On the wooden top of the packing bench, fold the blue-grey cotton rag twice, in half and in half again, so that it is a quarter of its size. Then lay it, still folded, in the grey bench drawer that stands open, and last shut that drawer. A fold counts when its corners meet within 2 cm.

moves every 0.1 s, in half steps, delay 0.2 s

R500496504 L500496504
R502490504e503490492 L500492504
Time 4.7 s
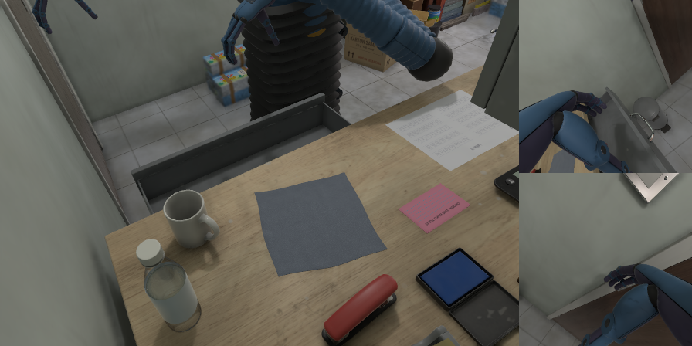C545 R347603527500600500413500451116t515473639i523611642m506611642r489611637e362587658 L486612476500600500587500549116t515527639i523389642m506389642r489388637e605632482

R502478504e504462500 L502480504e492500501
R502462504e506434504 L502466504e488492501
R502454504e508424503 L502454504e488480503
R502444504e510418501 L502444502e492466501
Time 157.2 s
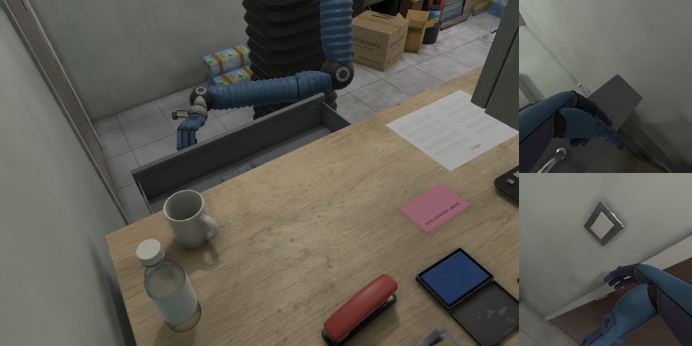C545 R347565527500600500413500451116t515473639i523611642m506611642r489612637e366528662 L425691458491570429509571569013t517479644i515436642m506466580r491468570e554671540

hold
L506496494500498500500
L511496485498498500500
L512496479496498500500
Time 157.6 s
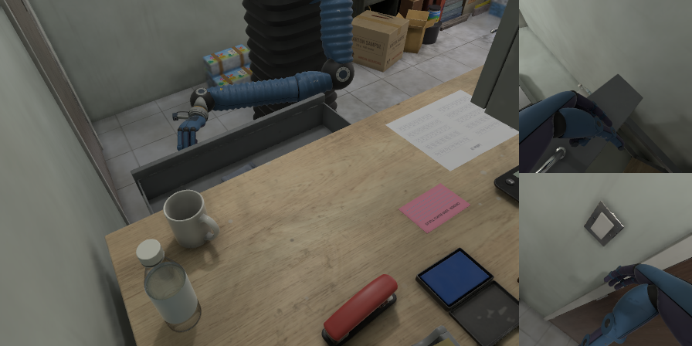C545 R347565527500600500413500451116t515473639i523611642m506611642r489612637e366528662 L425691458491569429509572569013t517479644i515436642m506466580r491468570e554671539

L514496477496496500500
L516496473
L518496471496498500500
L522496466494496500500e504490480
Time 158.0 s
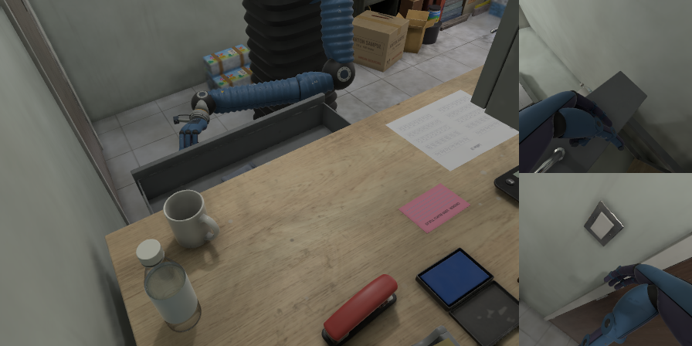C545 R347565527500600500413500451116t515473639i523611642m506611642r489612637e366528662 L427691454493568427507573568013t517479644i515436642m506466580r491468570e554670538

L527496458494494500500
L532498447494494500500i498495501
R502496502 L536498443494494500500i498493502
L537496437492492501500i498493502
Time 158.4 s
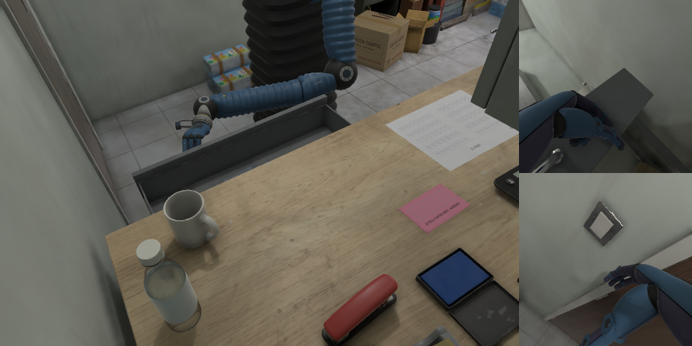C545 R347565527500600500413500451116t515473639i523611642m506611642r489612637e366528662 L431691446494566425506576565011t517479644i516441641m506466580r491468570e556669535

L539496435492492501500i498492502
L539496433492492501500i498492502e504484472
L541496431490492501500i498492502e502482468
R502496504 L543494429490492501500i498492502
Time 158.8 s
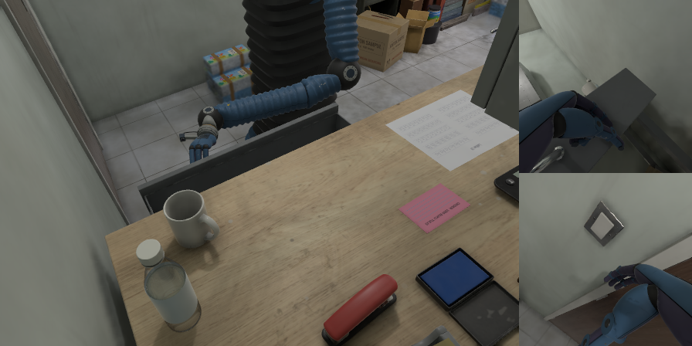C545 R347565527500600500413500451116t515473639i523611642m506611642r489611637e366528662 L438691434497562421503579562011t517479644i516439641m506466580r491468570e558667531

L541494429490492501500i498491502
L541494431492492501500
R500496504 L539494433492492501500i498491502
L537494437492492501500i498491502
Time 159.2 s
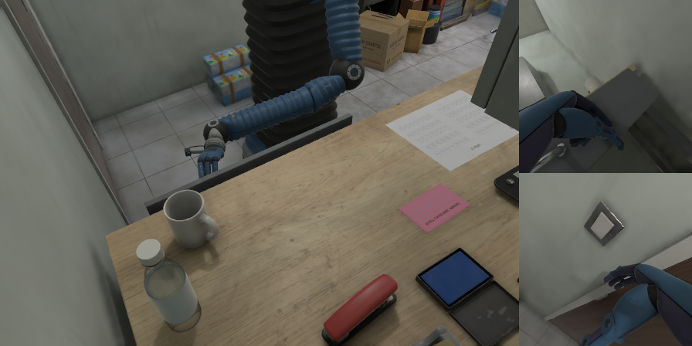C545 R347565527500600500413500451116t515473639i523611642m506611642r489611637e366528662 L446691419501556417500583556012t517479644i515438642m506466580r491468570e559663526

L536494441492494501500i499491502
L532494445492494501500e490484473
L530494450494494500500i499491501
L527494456496496500500
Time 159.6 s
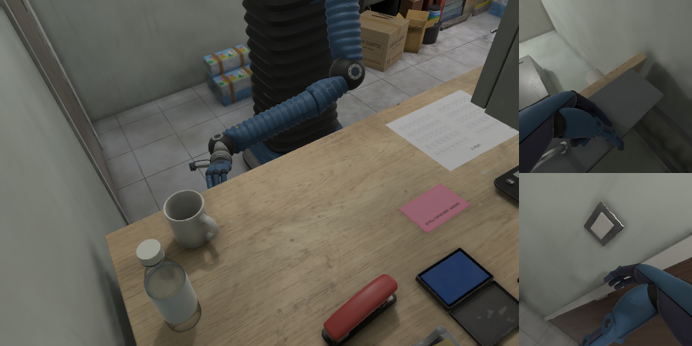C545 R347565527500600500413500451116t515473639i523611642m506611642r489612637e366528663 L454691406505552415497586552013t517479644i515437642m506466580r491468570e559661521

L525494460
L522492466
L518492471i499493502
L514492477
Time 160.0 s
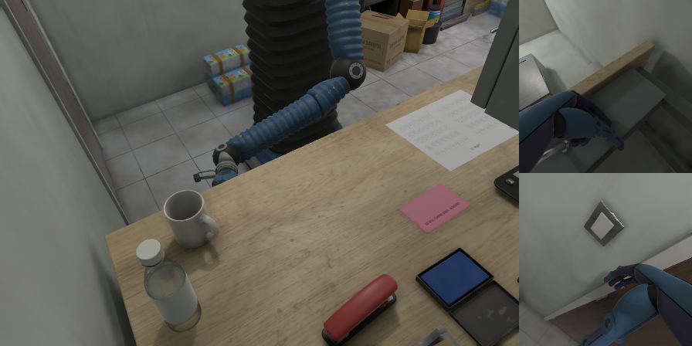C545 R347565527500600500413500451116t515473639i523611642m506611642r489612637e366528663 L459692396507549413496587549014t517479644i515435642m506466580r491468570e558658517

L513492481i499494502
L509494487i500501500
L506496494i501505499
L506498496i501504499
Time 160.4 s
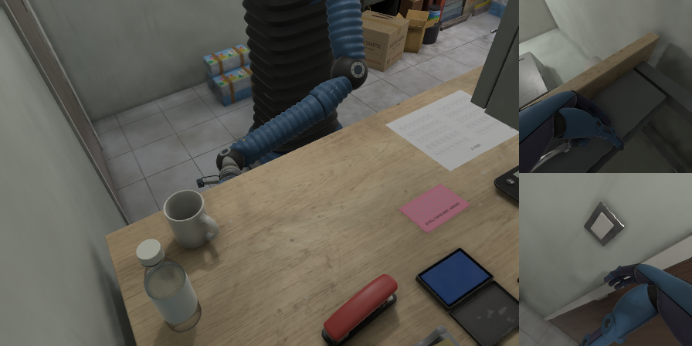C545 R347565527500600500413500451116t515473639i523611642m506611642r489611637e366528663 L462691391507549413496587549016t517479644i514430643m506466580r491468570e559656515

Li500503500
L502496500i500502500
hold
hold
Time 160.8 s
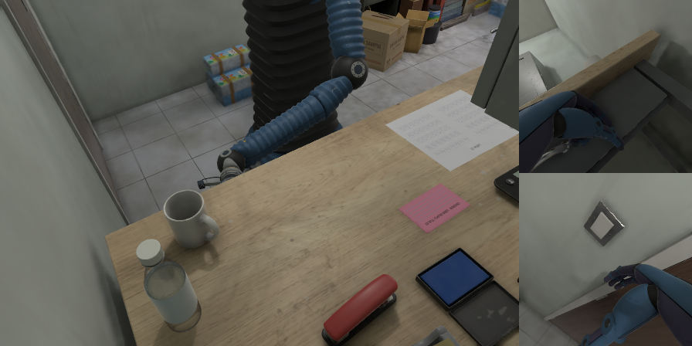C545 R347565527500600500413500451116t515473639i523611642m506611642r489612637e366528663 L463691390507549413496587549013t517479644i515436642m506466580r491468570e559656515

hold
hold
Li499499501
hold
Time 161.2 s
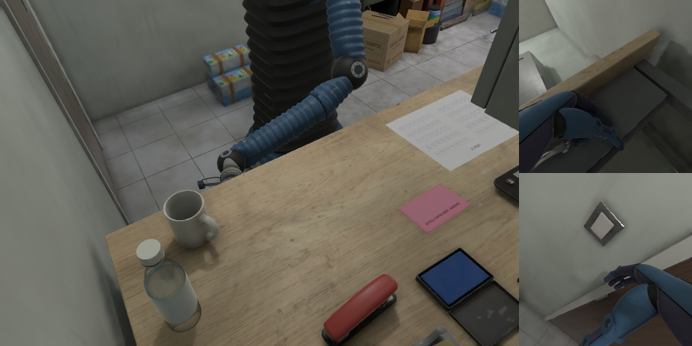C545 R347565527500600500413500451116t515473639i523611642m506611642r489612637e366528663 L463691390507549413496587549013t517479644i515437642m506466580r491468570e559656515

L502494500
L506494496i500498500
L506496494
L507496491
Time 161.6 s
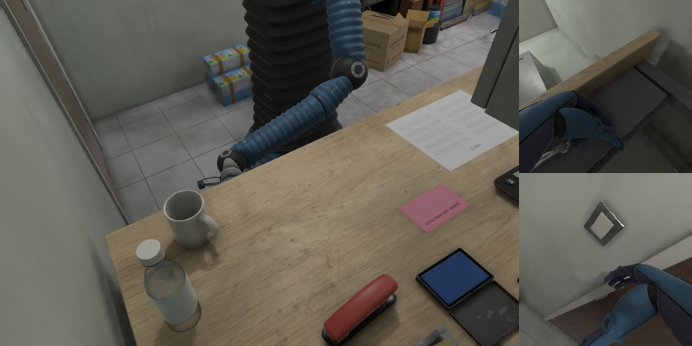C545 R347565527500600500413500451116t515473639i523611642m506611642r489612637e366528663 L463691390507549413496587549012t517479644i515438642m506466580r491468570e559656515

Li499495502
hold
Li499493503
Li498492503
L506498496t498502499
L500498506t498505499i498488503
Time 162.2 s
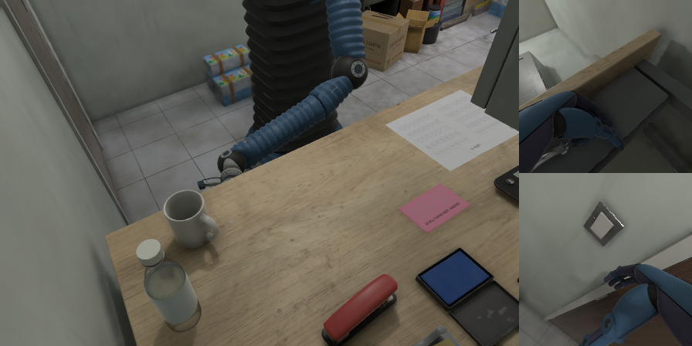C545 R347565527500600500413500451116t515473639i523611642m506611642r489612637e366528663 L463691389507549413496587549011t517479644i516440641m506466580r491468570e559656514

L492498525t499509499i498483503
L481494544t499512498i499479501
L474490558t499511498
L469484569504504500500i501500499e503512520
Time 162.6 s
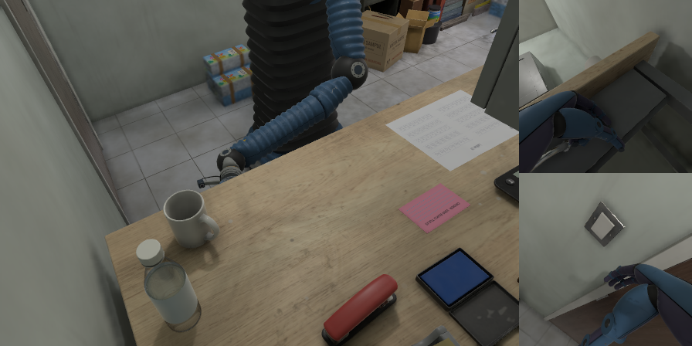C545 R347565526500600500413500451116t515473639i523611642m506611642r489611637e366528662 L462691392507549413496587549021t517483644i514426644m506466580r491468570e559657515

L471480574510508499500i501507499e517510519
L474478576514510501500e524510520
R504498502 L474478576514510501500t499505499e520512521
L477480566512510499500i500501500
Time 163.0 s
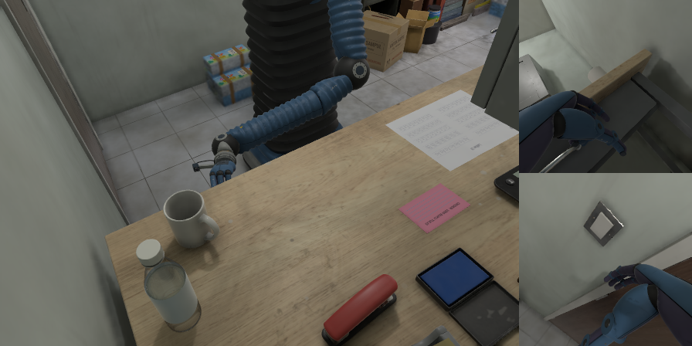C545 R347565527500600500413500451116t515473639i523611642m506611642r489611637e366528663 L456689406504553416498585553027t516487644i515424642m506466581r491468570e562659520

L482484550510508499500
R500496504 L490488531m501500499
R498496504 Lt499502500
hold
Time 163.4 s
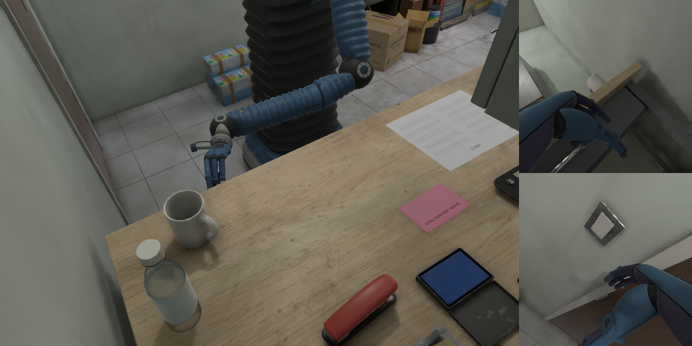C545 R347565527500600500413500451116t515473639i523611642m506611642r489612637e366528663 L451686419499560420501580560028t516489644i515426642m506466581r491468570e566661524

L500496502
hold
R502496504
hold
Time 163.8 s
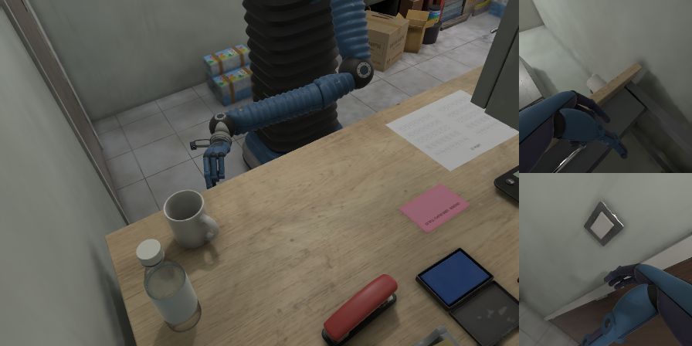C545 R347565527500600500413500451116t515473639i523611642m506611642r489611637e366528663 L451686420499560420501580560030t516490644i515426642m506466581r491468570e566662524

hold
hold
hold
hold
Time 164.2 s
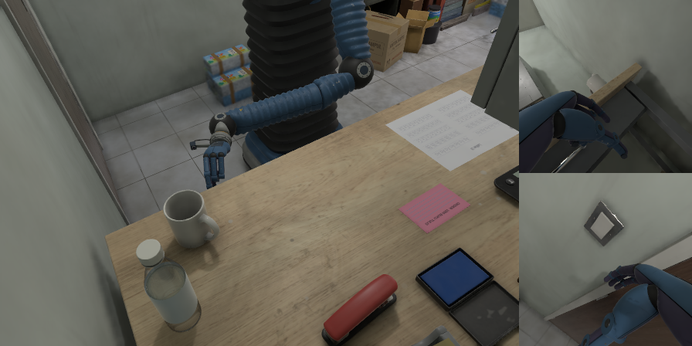C545 R347565527500600500413500451116t515473639i523611642m506611642r489612637e366528663 L451686420499560420501580560030t516490644i515426642m506466581r491468570e566662524

hold
hold
hold
hold
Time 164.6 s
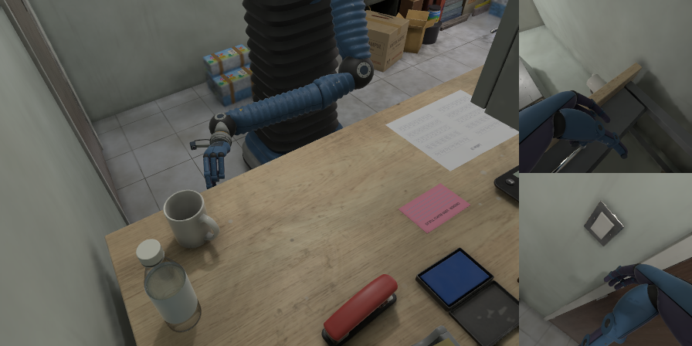C545 R347565527500600500413500451116t515473639i523611642m506611642r489612637e366528663 L451686420499560420501580560030t516490644i515426642m506466581r491468570e566662524

done
